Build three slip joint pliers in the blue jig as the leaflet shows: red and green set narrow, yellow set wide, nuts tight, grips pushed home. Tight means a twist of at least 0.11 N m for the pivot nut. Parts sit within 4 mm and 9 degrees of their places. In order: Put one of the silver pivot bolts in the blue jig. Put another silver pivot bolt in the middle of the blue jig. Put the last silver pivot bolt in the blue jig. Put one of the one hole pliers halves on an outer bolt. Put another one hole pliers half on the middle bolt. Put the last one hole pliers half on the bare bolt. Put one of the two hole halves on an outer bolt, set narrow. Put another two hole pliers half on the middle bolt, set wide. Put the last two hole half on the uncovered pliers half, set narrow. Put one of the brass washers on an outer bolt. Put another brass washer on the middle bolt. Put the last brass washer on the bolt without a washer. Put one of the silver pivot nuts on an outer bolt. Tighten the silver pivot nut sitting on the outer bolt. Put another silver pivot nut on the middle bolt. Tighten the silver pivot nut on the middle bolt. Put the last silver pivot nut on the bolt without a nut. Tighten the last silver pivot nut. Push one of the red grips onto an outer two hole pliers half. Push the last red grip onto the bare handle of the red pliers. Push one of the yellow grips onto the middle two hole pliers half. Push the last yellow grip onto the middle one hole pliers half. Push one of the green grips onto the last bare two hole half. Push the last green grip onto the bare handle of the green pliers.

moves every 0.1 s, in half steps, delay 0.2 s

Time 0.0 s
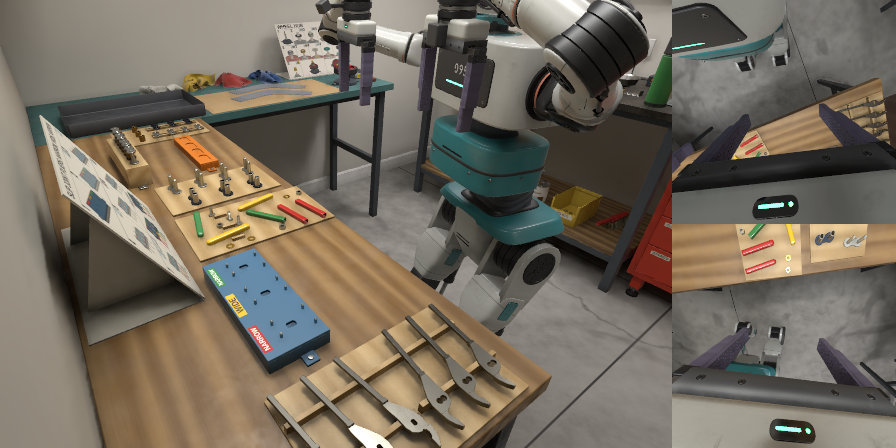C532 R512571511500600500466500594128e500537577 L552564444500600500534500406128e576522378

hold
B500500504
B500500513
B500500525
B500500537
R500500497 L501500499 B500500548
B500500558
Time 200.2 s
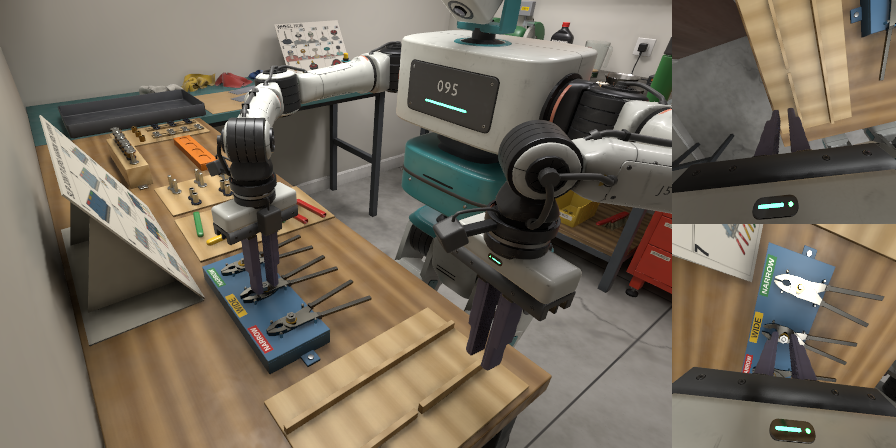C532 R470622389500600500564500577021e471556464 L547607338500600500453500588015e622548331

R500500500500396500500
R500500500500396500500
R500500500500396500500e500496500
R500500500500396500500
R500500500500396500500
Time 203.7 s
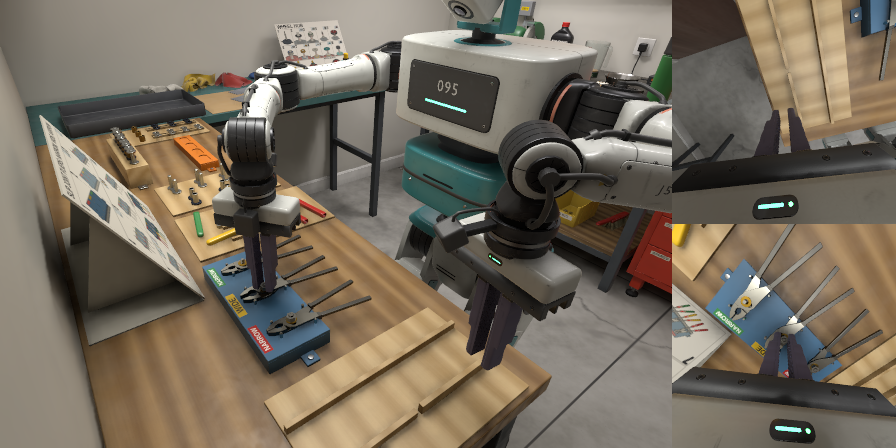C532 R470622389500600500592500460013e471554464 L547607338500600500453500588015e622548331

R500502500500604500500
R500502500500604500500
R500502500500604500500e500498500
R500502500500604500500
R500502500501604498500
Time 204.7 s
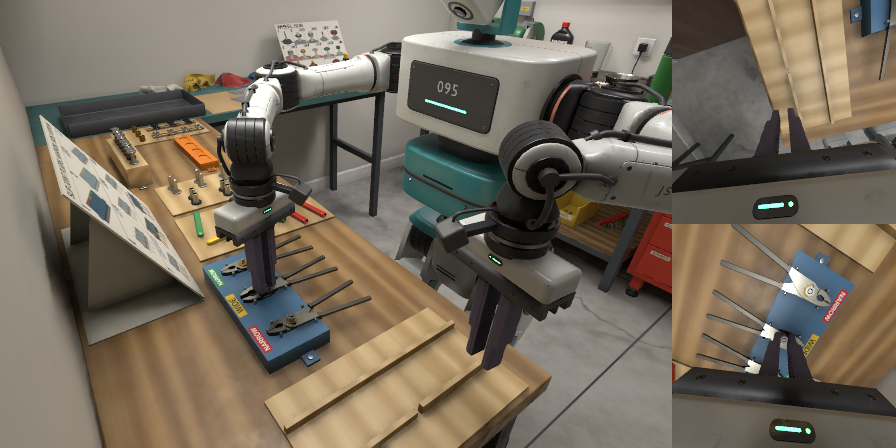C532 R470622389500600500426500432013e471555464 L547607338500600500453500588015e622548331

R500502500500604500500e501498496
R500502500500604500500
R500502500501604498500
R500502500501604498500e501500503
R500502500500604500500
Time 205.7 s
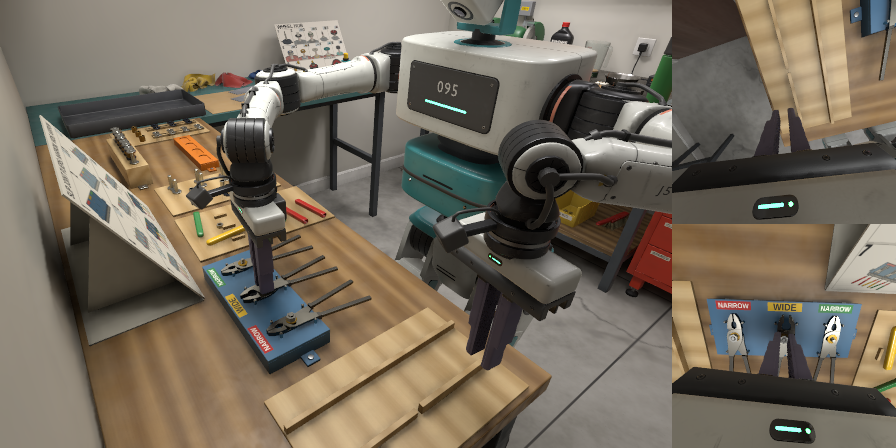C532 R470622389500600501470499596013e471555464 L547607338500600500453500588015e622548331

R501502498500604500500e500500500
R501502498500606500500
R501502498500604500500
R501502498498570499500
R500502500498528499500
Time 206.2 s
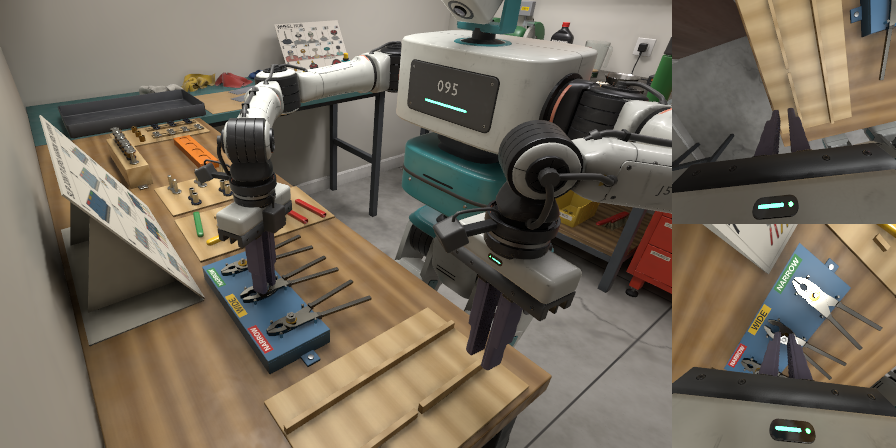C532 R470622389500600500564500577014e471556464 L547607338500600500453500588015e622548331

R500502500500506500500
hold
R500502500500500500515
R500502500500500500510
hold
hold
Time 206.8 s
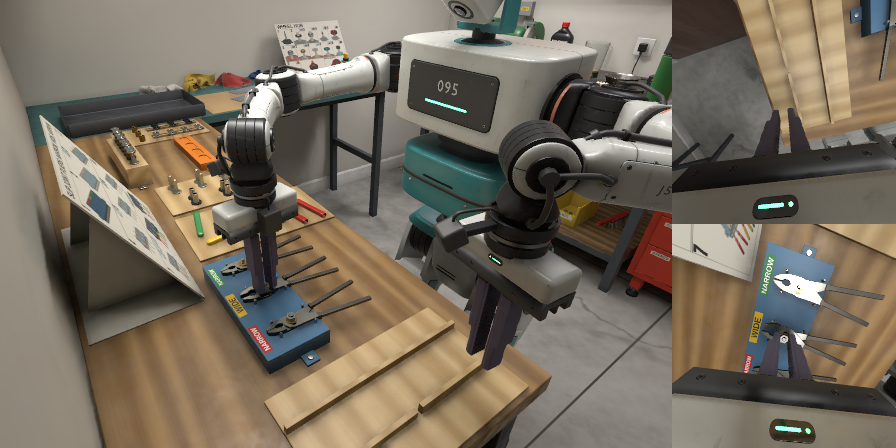C532 R470622389500600500572500569014e471557464 L547607338500600500453500588015e622548331

hold
hold
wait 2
R491480513500490500493
R484464528500476500500e483476527
R478472538500456500500e479480536
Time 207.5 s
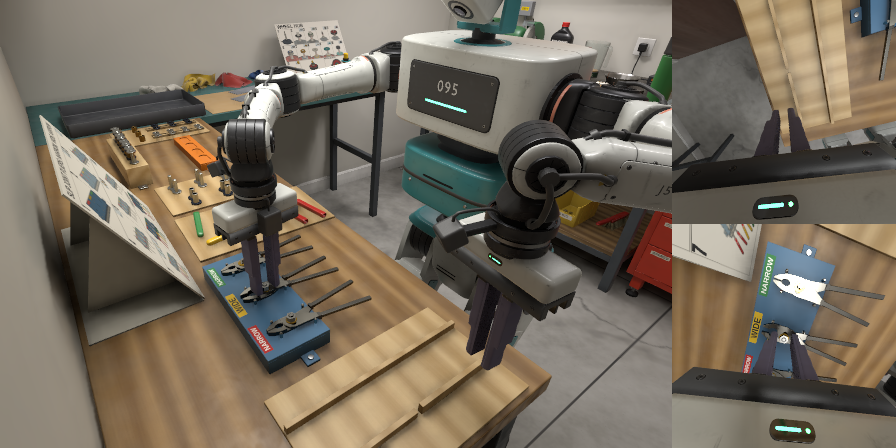C532 R470622389500600500572500570017e470556465 L547607338500600500453500588015e622548331

R476488544500438500500e478494541
R476494544500430500500e479496544
R477498542501428498500
R476500541503428499500
R476500541500428500500
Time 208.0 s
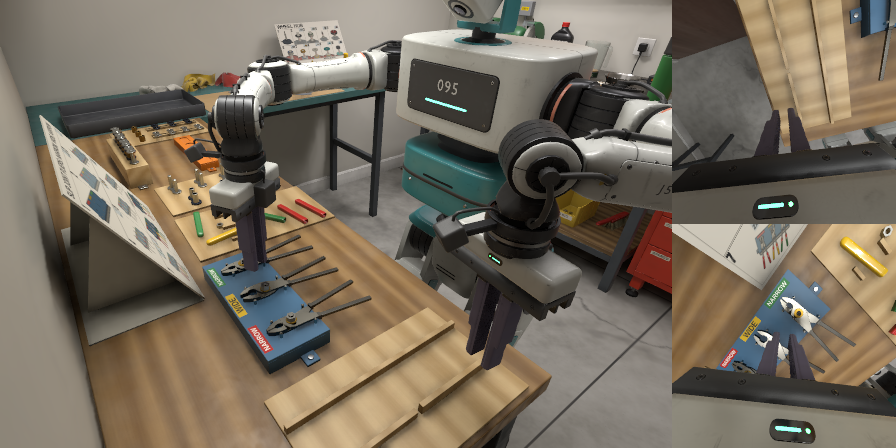C532 R464616400500600499527501596017e465553477 L547607338500600500453500588015e622548331

R477500542500430500500
R477500542502430501500
R477500540502428501500e490494537
R477500540500428500500e491494539
R477500542501428498500e492496538
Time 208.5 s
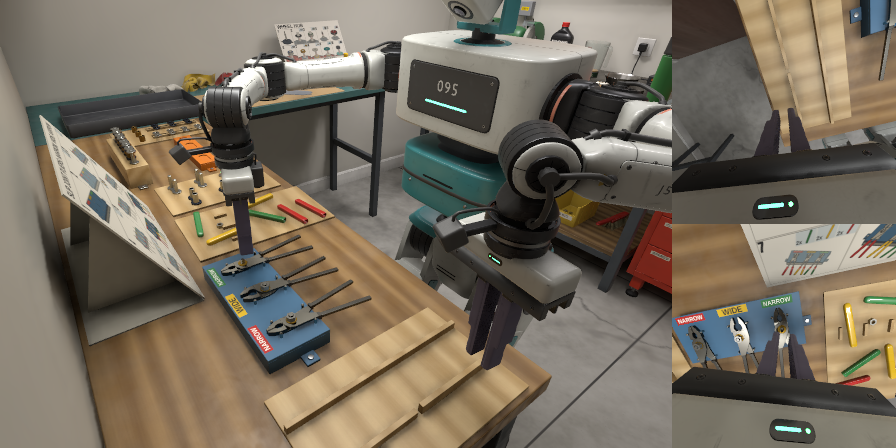C532 R457616412500600500460500591017e461553488 L547607338500600500453500588015e622548331

R477500542501428498500
R476500541500430500500
R476500541502430501500
R478500541502428501500
R478500541500428500500
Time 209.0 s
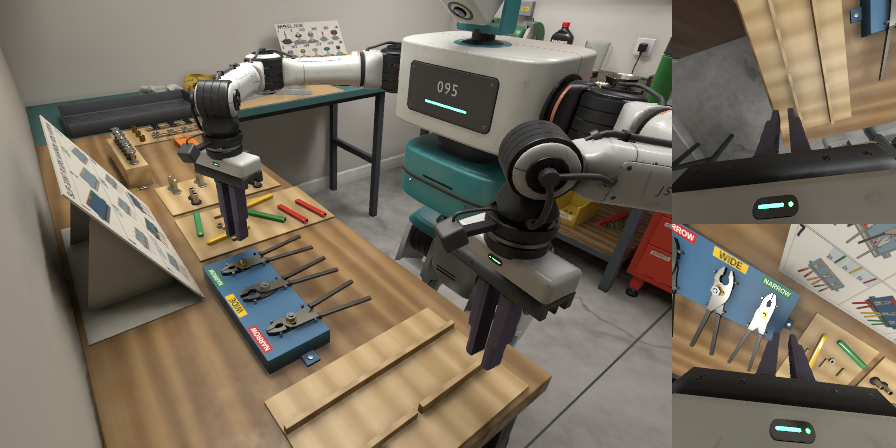C532 R450616423500600500411500545017e459553499 L547607338500600500453500588015e622548331

R476500541500428500500e499496538
R476500541500428500500e499492538
R477502542500428500500
R477502542500428500500
R477502540500430500500
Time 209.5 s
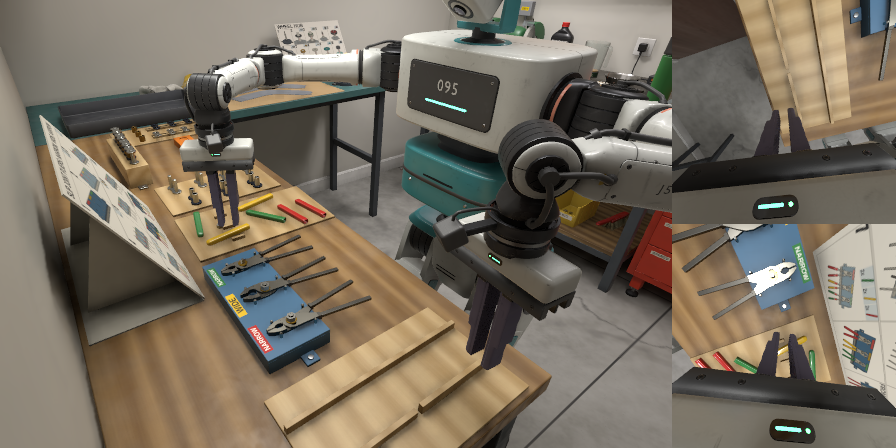C532 R444616435500600500403500477017e459553510 L548607338500600500453500588015e622548331

R478506541502430501500
R477510542502430501500
R476518541500434500500
R481528533500452500500e506506528
R488532523500472500500e504504519
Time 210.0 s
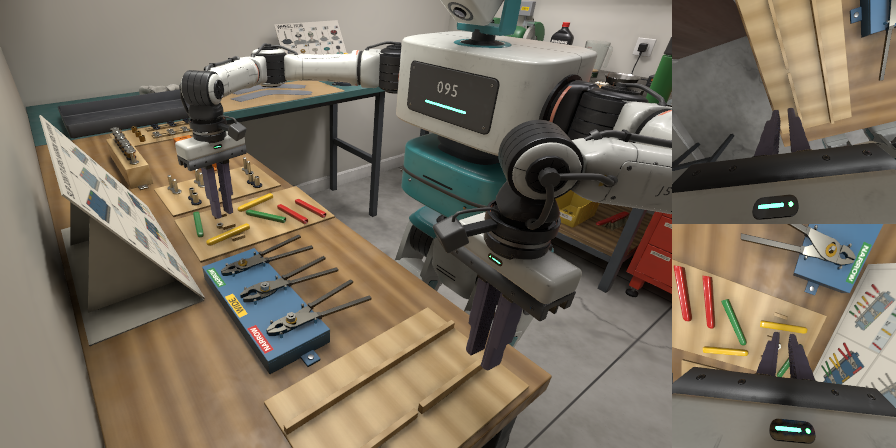C532 R438618447500600500439500421017e460555519 L547607338500600500453500588015e622548331

R493522510500486500500
R498508503
hold
R500500500
R500502500500502500500
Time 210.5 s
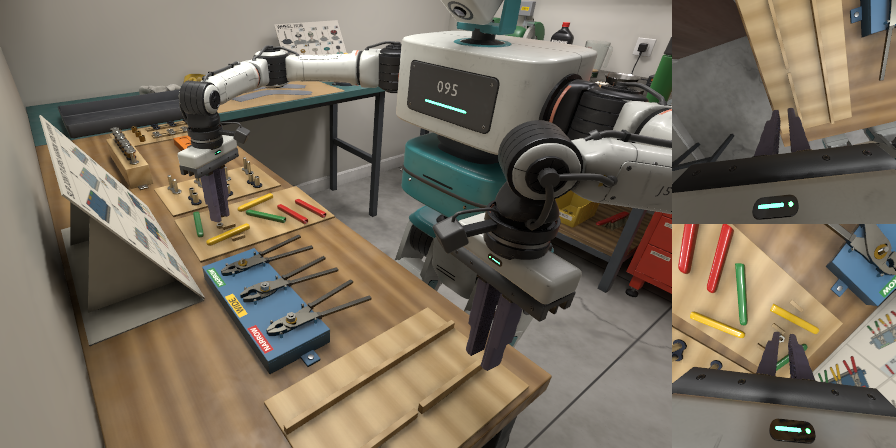C532 R435624451500600500456500410017e461556521 L547607338500600500453500588015e622548331

R495512504500510500500
R491522511500518500500
R492530512500516500500
R497532505499508502500
R499522502
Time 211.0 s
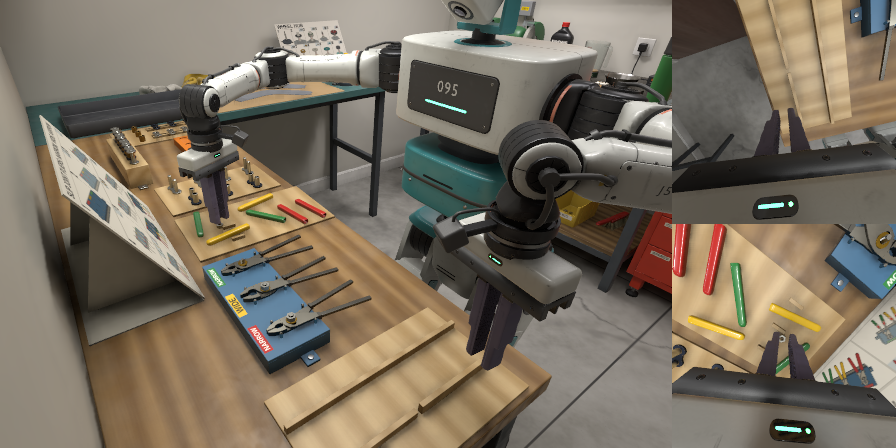C532 R434627452500600500448500415017e461557522 L547607338500600500453500588015e622548331

hold
hold
hold
R500500500500500500483
hold
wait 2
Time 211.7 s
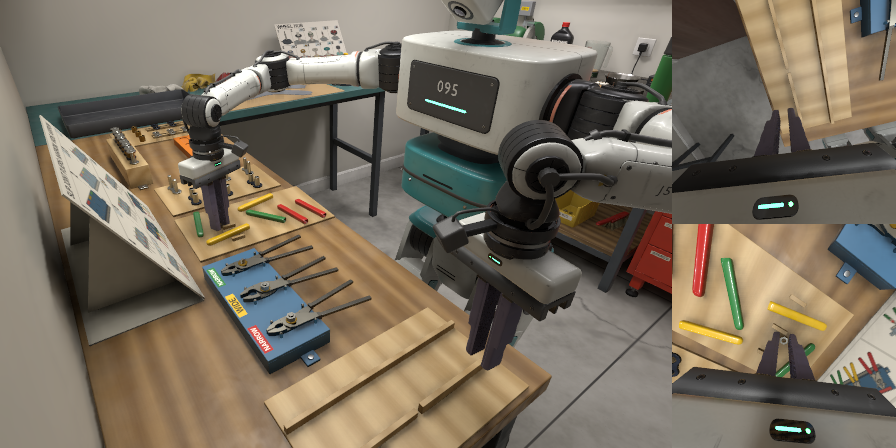C532 R434631453500600500446500416017e461558523 L547607338500600500453500588015e622548331

hold
hold
hold
hold
R501474498
R501448496500494500500
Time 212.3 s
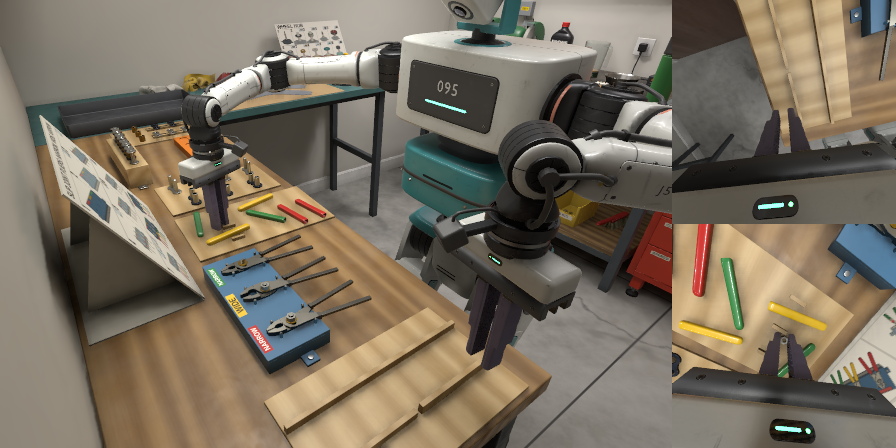C532 R434631453500600500446500416013e461558523 L547607338500600500453500588015e622548331

R508440484500470500500
R516448468501446498500
R522464455503436499500e492478461
R527480448502434501500
R528488446499432502500
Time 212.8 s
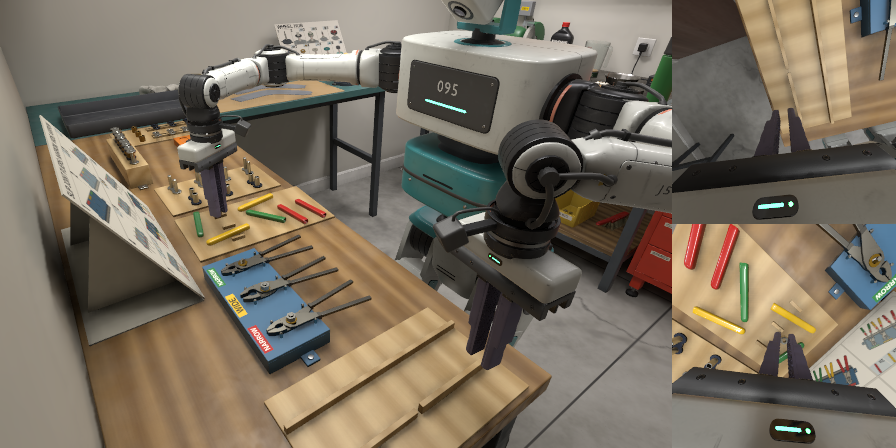C532 R436618448500600500472500404013e460553518 L547607338500600500453500588015e622548331

R528494446498432499500
R527498444498432499500
R527500444500432500500
R527500444500432500500
R527500444499432502500
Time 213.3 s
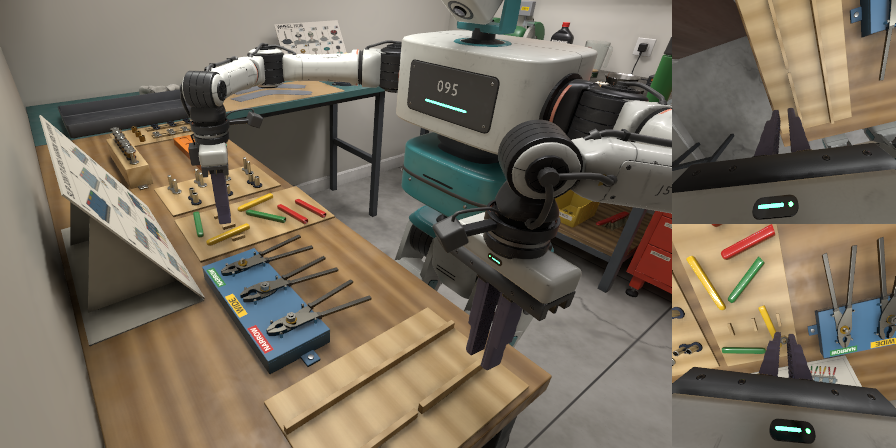C532 R444616432500600500537500407013e459553504 L547607338500600500453500588015e622548331

R529500445497432501500e503494452
R530502443498434499500e506492451
R529502440500438500500
R528506442500448500500
R522514455499470502500
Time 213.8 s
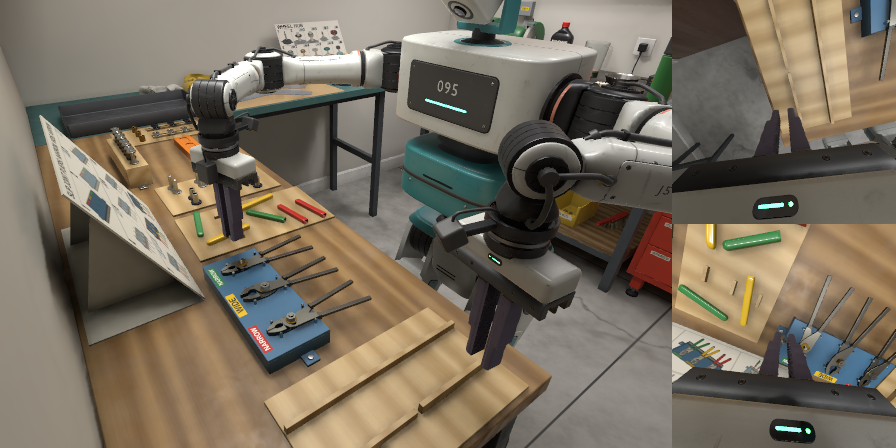C532 R452616417500600500586500448013e461552489 L547607338500600500453500588015e622548331

R515518469499490502500
R508512484
R503504495
hold
hold
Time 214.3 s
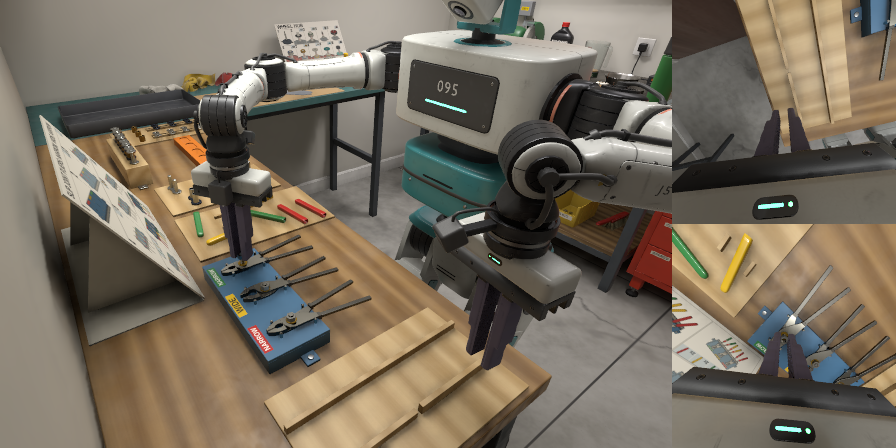C532 R457619407500600500594500466013e463554482 L547607338500600500453500588015e622548331

R502502501
R501504503
R501506503
R500506500
R500508500
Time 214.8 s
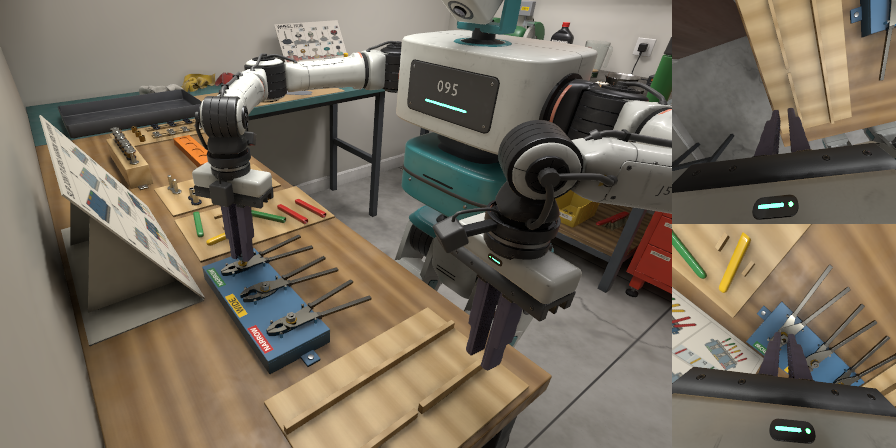C532 R457620408500600500594500466013e462554483 L547607338500600500453500588015e622548331

R500508500
hold
hold
R500502500500544500500
R500502500500588500500
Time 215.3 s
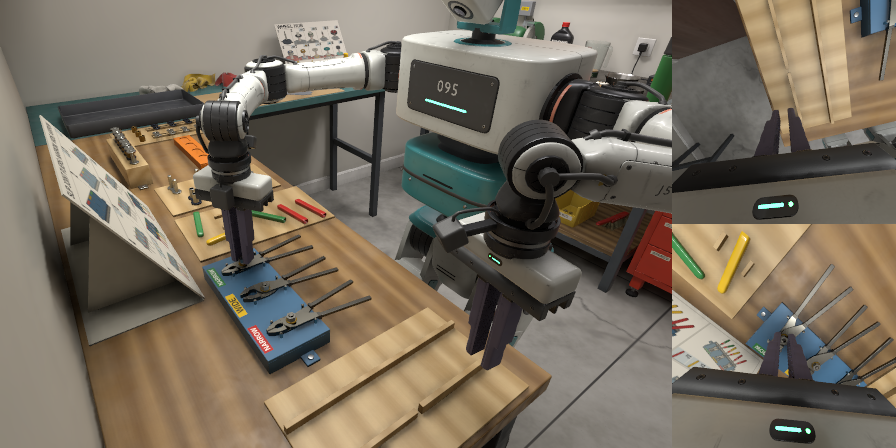C532 R457621408499600500594500466013e462555483 L547607338500600500453500588015e622548331

R500502500498602499500e499498502
R500502500498604499500
R500502500500604500500
R500502500501604498500
R500502500501604498500e501502498
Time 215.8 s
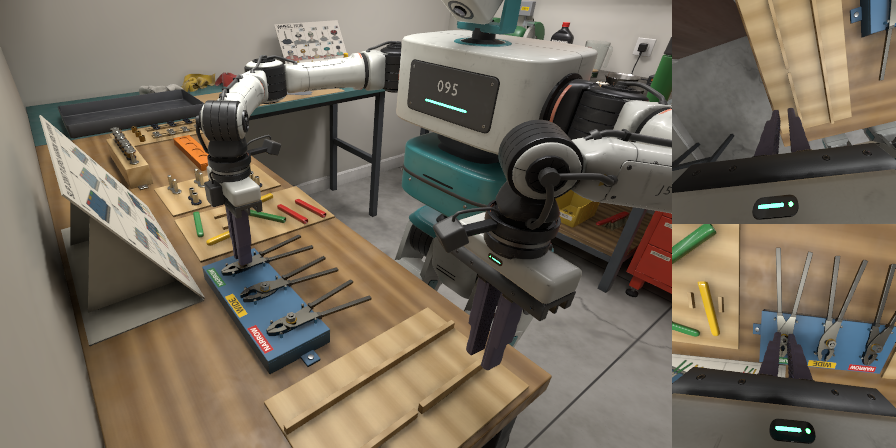C532 R457621408500600499538499407013e462555483 L547607338500600500453500588015e622548331

R500502500500606500500
R500502500500606500500
R500502500500604500500e499496497
R500502500501604498500
R499502502501604498500
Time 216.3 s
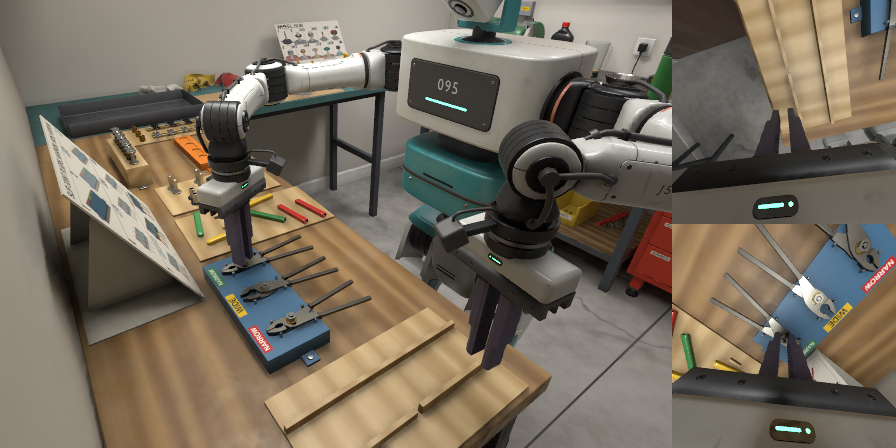C532 R457621408500600499442499419013e462556483 L547607338500600500453500588015e622548331

R501502503500604500500
R502502501500604500500
R502502501501604498500e501502498
R502502501501604498500
R502502501501604498500
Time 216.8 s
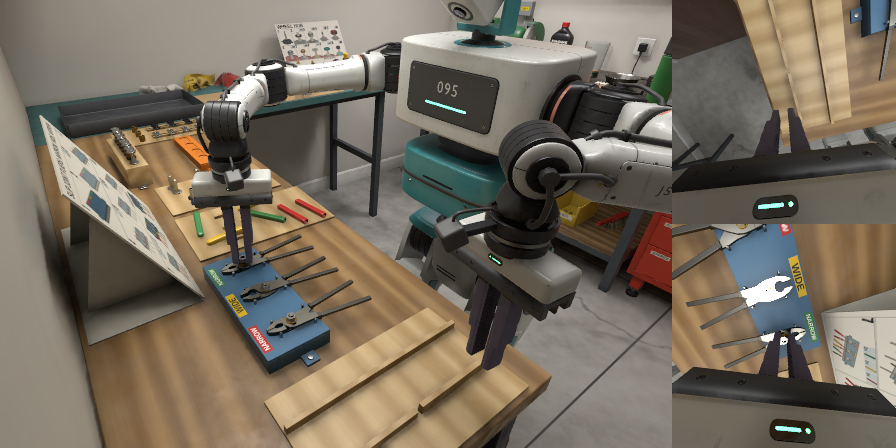C532 R457621408499600499400499506013e462557483 L547607338500600500453500588015e622548331

R502502501501604498500e501504498
R502502501501604498500
R502502501499604497500
R502502501498606499500e499502502
R503502499500604500500
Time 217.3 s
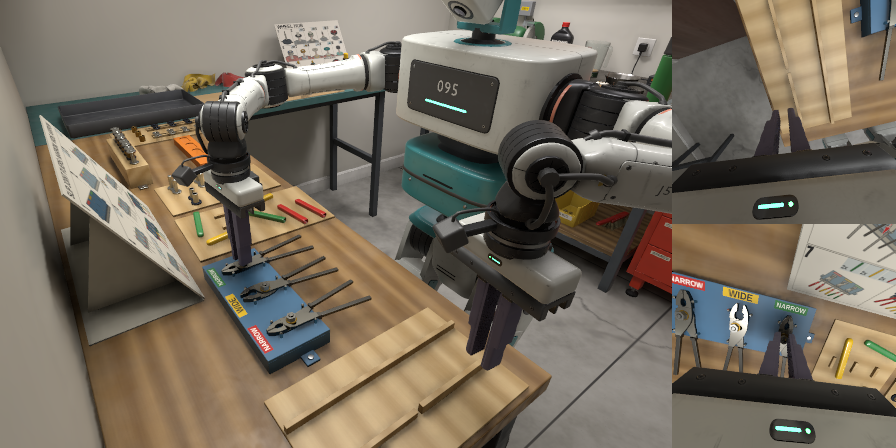C532 R456621408500600500451500587013e463558483 L547607338500600500453500588015e622548331

R503502499501604498500
R503502499499604497500e500502500
R503502499498604499500
R503502499500598500500
R503502499500560500500
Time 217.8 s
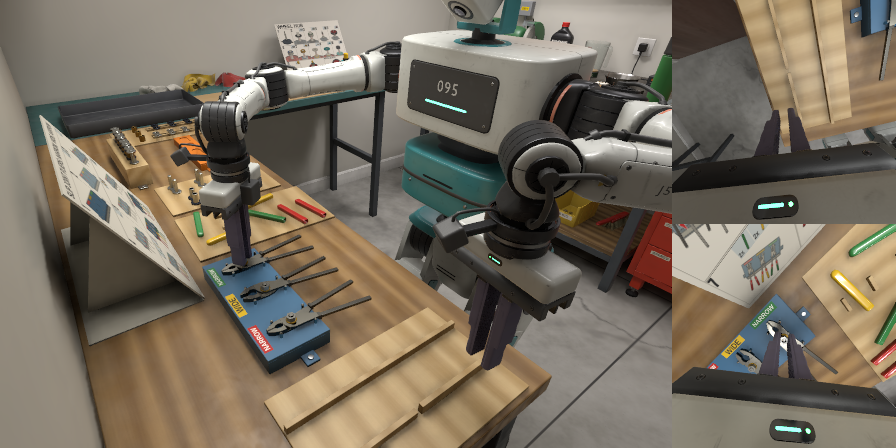C532 R456621408500600500548500588013e463558483 L547607338500600500453500588015e622548331

R501502498498520499500
hold
hold
R501502498500498500514
R501502498500498500508
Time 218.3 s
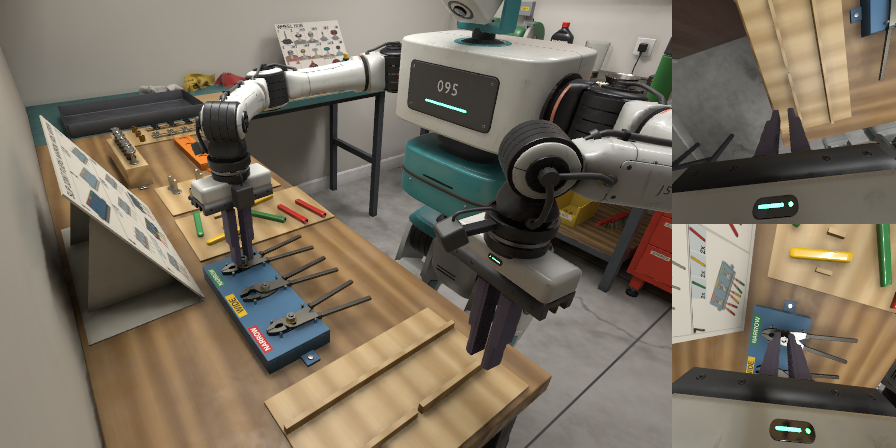C532 R457621408500600500577500564013e463559483 L547607338500600500453500588015e622548331

hold
R501502498
hold
hold
R500498500500492500500
